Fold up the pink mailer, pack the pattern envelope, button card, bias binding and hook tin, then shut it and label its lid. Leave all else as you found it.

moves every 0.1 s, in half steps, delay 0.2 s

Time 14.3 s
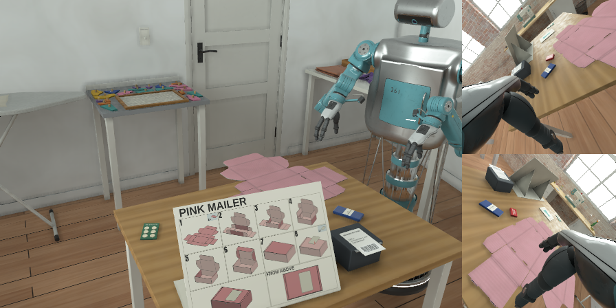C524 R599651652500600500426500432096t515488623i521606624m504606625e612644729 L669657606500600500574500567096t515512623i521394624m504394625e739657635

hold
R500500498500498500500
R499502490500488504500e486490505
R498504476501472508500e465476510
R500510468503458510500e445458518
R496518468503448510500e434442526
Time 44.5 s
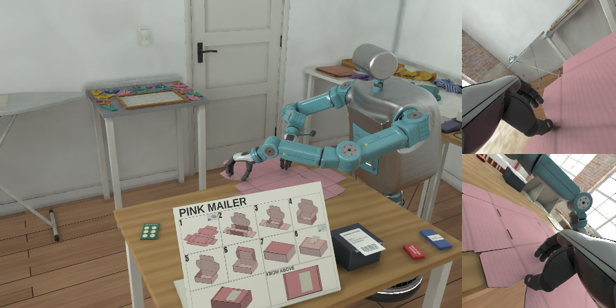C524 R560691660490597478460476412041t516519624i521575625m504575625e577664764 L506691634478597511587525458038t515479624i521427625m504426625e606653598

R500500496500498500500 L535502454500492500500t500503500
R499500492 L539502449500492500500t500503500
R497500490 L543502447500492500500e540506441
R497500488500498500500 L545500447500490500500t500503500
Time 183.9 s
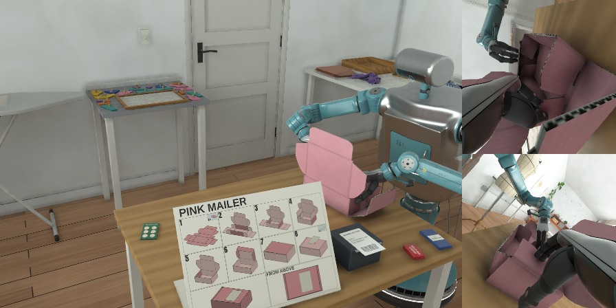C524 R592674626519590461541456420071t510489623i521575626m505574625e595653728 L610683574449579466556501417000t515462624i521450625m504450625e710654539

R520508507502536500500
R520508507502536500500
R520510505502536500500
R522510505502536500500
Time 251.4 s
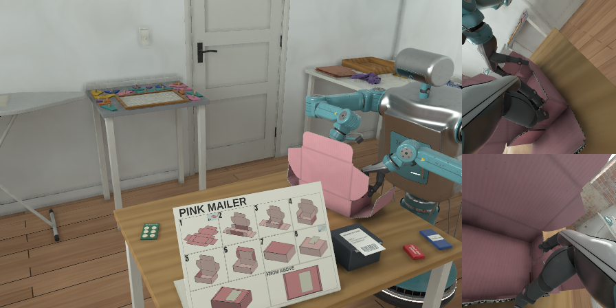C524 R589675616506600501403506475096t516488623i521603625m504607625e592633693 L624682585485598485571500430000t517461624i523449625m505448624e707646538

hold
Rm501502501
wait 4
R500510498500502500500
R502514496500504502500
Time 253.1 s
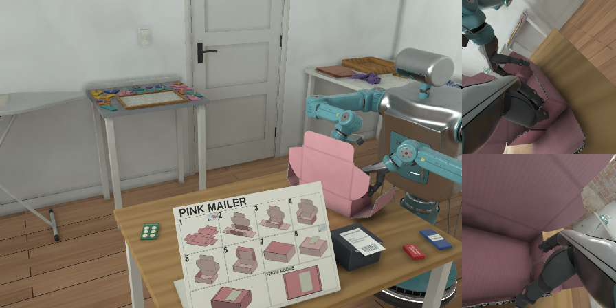C524 R589676616504600500403504478096t515488623i521603625m504606625e592633692 L624682585485598485571500430000t517461624i523449625m505448624e707646538

R498514498502498498500
R498514498502498498500
Lt503476489i497517491m500508496
hold
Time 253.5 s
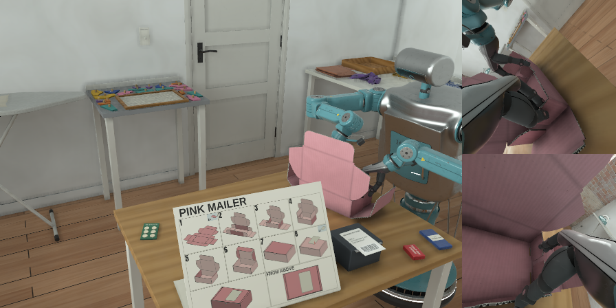C524 R589676616503600500402503478096t515487623i521603625m504606625e592633692 L625682586485598485571500430000t517461624i523449625m505448624e707646538

Rt501502500
hold
hold
Rt500502500
Rt500503501m502505500
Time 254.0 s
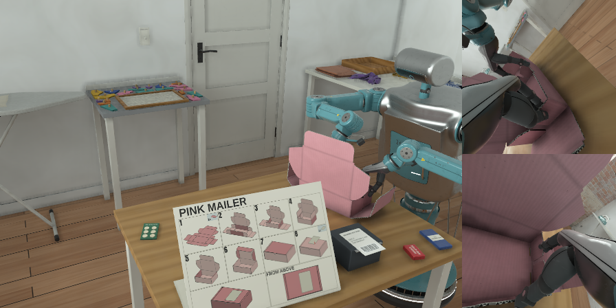C524 R589676616503600500402503478096t515487622i521603625m504606625e592633692 L625682586485598485571500429000t516461624i519449625m505448624e707646538

Rt501504501
R498514498t501506501
Rt501506501
Rm502505499
hold
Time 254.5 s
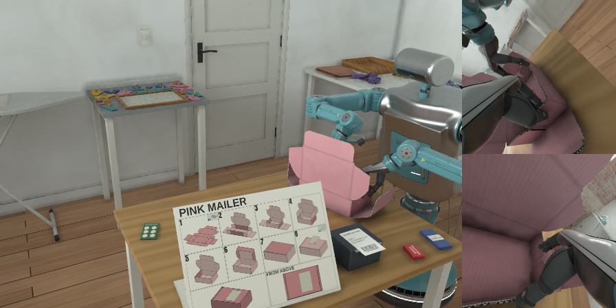C524 R590676616503600500402502478096t515489622i521603625m504606625e592633692 L625682586485598485571500429000t515461624i519449625m505448624e707646538

hold
hold
hold
Rm502504500
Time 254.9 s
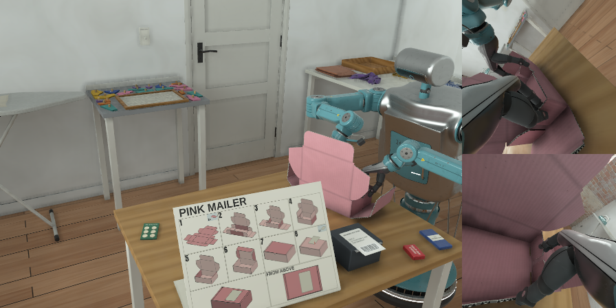C524 R590676616503600500402503478096t516491623i521604625m504607625e592633692 L625682586485598485571500429000t515461624i519449625m505448624e707646538

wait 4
Rt500503501
hold
Rm501504500
hold
hold
hold
Rm501503501
hold
hold
hold
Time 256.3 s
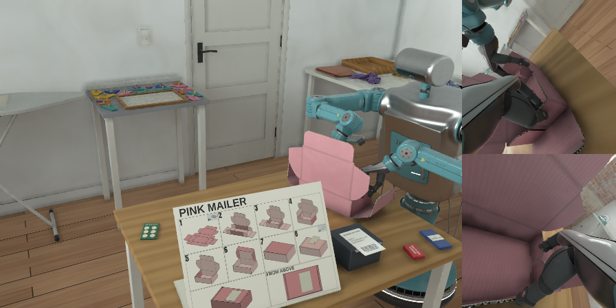C524 R590676616503600500402503478096t515490623i521604625m504607625e592633692 L625682586485598485571500429000t515461624i519449625m505448624e707646538

hold
Rm502505499
hold
hold
hold
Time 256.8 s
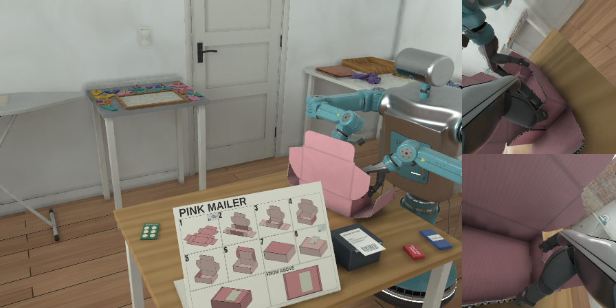C524 R590676616503600500402503478096t515490623i521604625m504606626e592633692 L625682586485598485571500429000t515461624i519449625m505448624e707646538

L498500500t503483493i500512494m500506497
Rt501503501m501505499 L500498500t501495498i500503498m500502499
L498498500t500501500i500499500m500499500
L498494500t500501500i500499500m500498500
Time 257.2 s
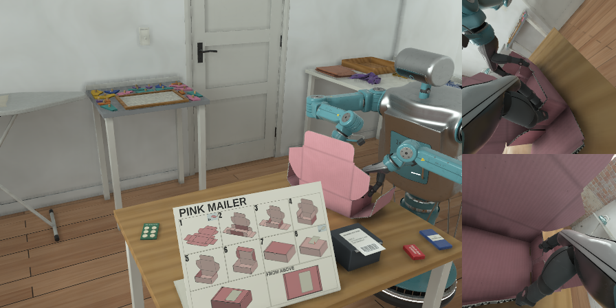C524 R590676616503600500402503478096t515490623i521604625m504606625e592633692 L625682586485598485571500429000t515461624i519449625m505448624e707646538

L500466500502500500500t500501500i500498500m500498500
L502436498504498502500t500502500i500498500m500497500
Rm501501500 L499422488510488503500t500506500i500492500m500493500
Rm501500501 L496424476518480507500t500512500i501486501m500487501e521470491
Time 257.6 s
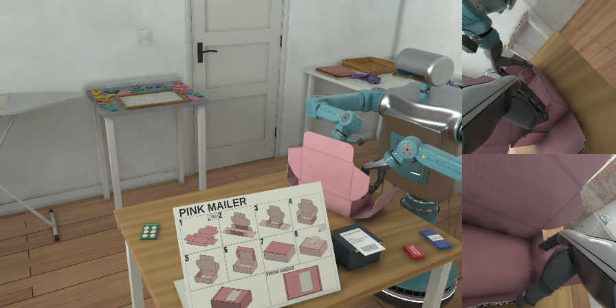C524 R589676616503600500403503478096t515489623i521604625m504610624e592633692 L625677586485598486571501430002t515464624i519447625m505446624e707645537

Rm501499501 L496438466523476509500t500516500i501483500m500487500
Rm500499501 L500456462525476508500t500512501i502486501m499486501
Rm500498501 L507472457524476504500t500507500i501492500
L515482455524474502500t500502500
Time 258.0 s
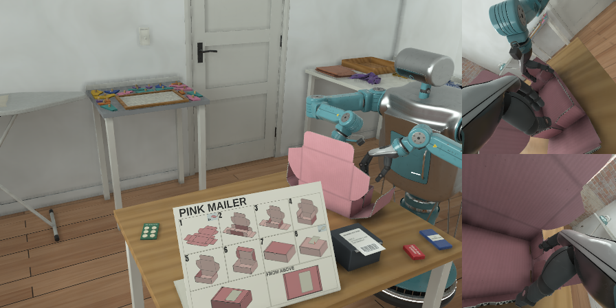C524 R589676616503600500403503478096t515489623i521604625m505609625e592633692 L625662581481598496580513441029t515476624i520432625m505433625e711639535

L523490454524474502500
Rm500498500 L531498454524474500500
L537504453526474500500
Rt502504500 L539508451526476500500
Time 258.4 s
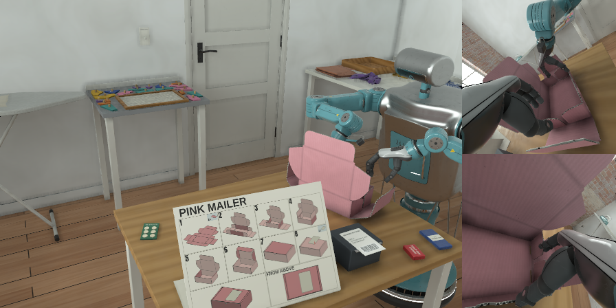C524 R589676616504600500403504478096t515489623i521604625m504608625e592633692 L629658572478597510589524461039t515480624i521426625m504426625e722639534

L541514451524476500500
Rt502504501 L543520451524474500500
L545530455524474502500
L542540461524476504500
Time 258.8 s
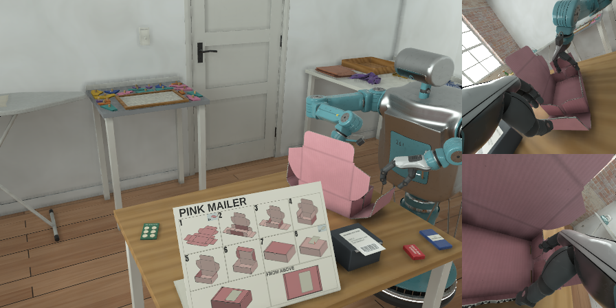C524 R589677616504600500403504477096t516491622i521604625m504606625e592634692 L637660563475594524594530483039t515480624i521426625m504426625e739639535

L528552472524476506500
L515562485526476506500
L502566498524478506500
L492562505522480507500
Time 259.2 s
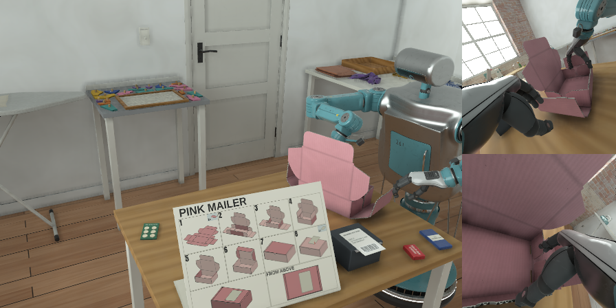C524 R589677616504600500403504477096t516489622i521604625m504606625e592634692 L644669556466587535594534506039t515480624i521426625m504426625e754635538

L492540507514488503500
Rm500501501
hold
Rt501504501 L500502498
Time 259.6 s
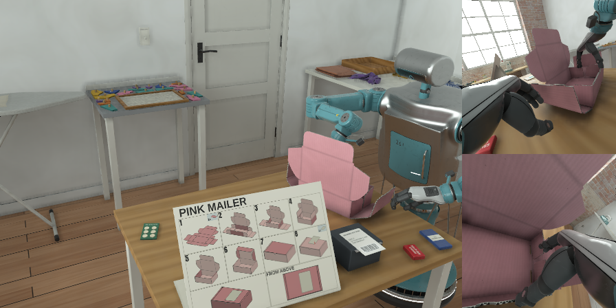C524 R589677616504600500403504478096t516489623i521604625m504606625e592634692 L644678557459581542591535522039t515480624i521426625m504426625e756636539

hold
Rm500501500
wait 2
L498502498
hold
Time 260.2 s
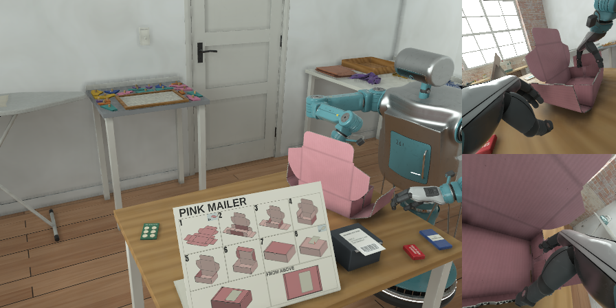C524 R589677616504600500403504478096t516489623i521604625m504606626e592634692 L644679557459581542591535522039t515480624i521426625m504426625e756636539

L496502498
Rm501501499
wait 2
L500502500
hold
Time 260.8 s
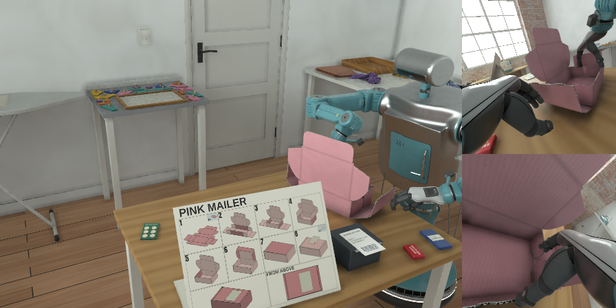C524 R589677616504600500403504478096t516489623i521604625m504607625e592634692 L643679557459581542591535522039t515480624i521426625m504426625e756637539

hold
Rm501500501
hold
hold
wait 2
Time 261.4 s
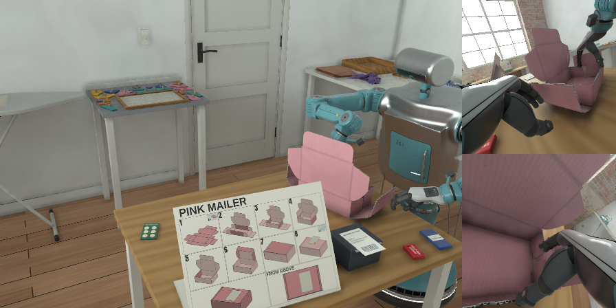C524 R589677616504600500403504478096t516489623i521604625m504606625e592634692 L644679557459581542591535522039t515480624i521426625m504426625e756637539

hold
Rm500501500
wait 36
Rm500500501
Rt500504500
hold
hold
Rm500501500
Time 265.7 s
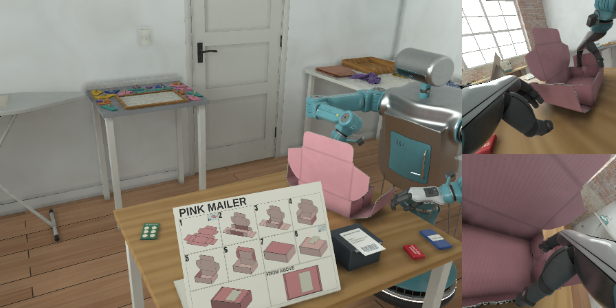C524 R589677616504600500403504478096t515490623i521604625m504606626e592634692 L644679557459581542591535522039t515480624i521426625m504426625e756637539

hold
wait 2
Rm501501499
hold
hold
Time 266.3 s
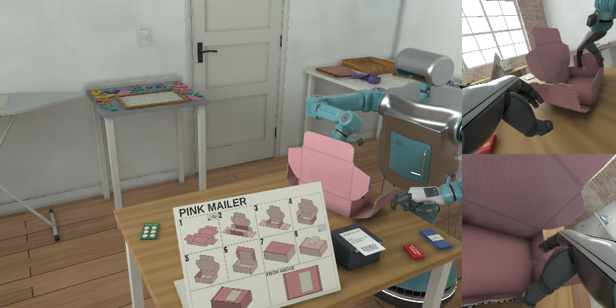C524 R590677616504600500403504478096t515491622i521604625m503606626e592634692 L644679557459581542591535522039t515480624i521426625m504426625e756637539

Rt501502501
hold
hold
Rt501504501
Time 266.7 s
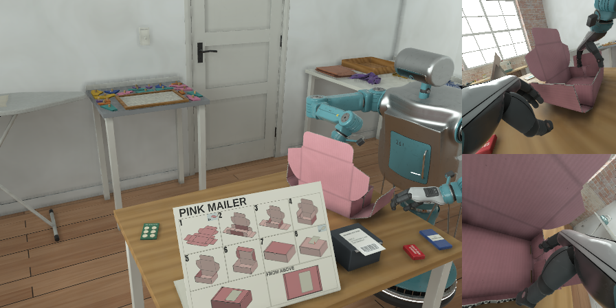C524 R589677616504600500403504478096t515490622i521604625m504607625e592634692 L644679557459581542591535522039t515480624i521426625m504426625e756637539

hold
Rm500500501
hold
hold
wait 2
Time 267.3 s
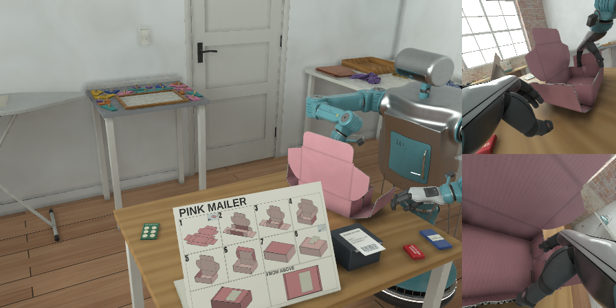C524 R590677616504600500403504478096t515490622i521604625m504607625e592634692 L644679557459581542591535522039t515480624i521426625m504426625e756637539

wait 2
Rm501500500
Rt500498500i500501500m500499500
Rt499503502m499500500
Rm499500500
Rt499503501m500501500
Rt500504501i500499500
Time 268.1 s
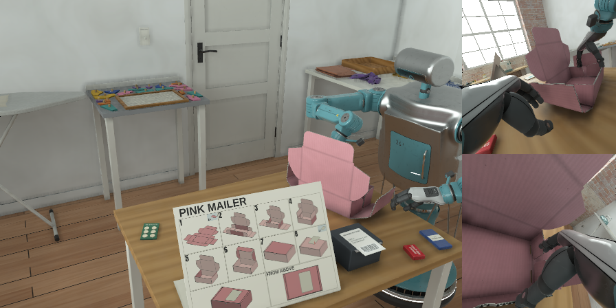C524 R589677616504600501403504478096t514487622i521605625m504606625e592634692 L643679557459581542591535522039t515480624i521426625m504426625e756637539

Rt501505501
hold
hold
Rt502504502
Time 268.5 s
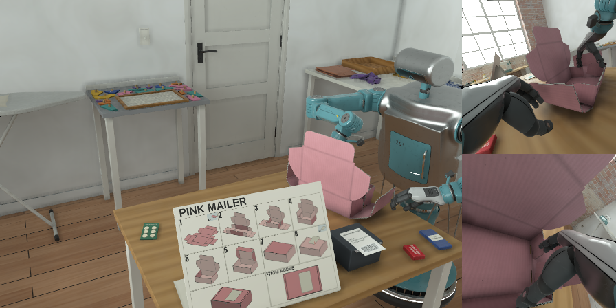C524 R590677616504600501403504478096t513487622i521604625m503606625e592634692 L644679557459581542591535522039t515480624i521426625m504426625e756637539

Rt504509503
Rt504510503
Rt505510503
hold
hold
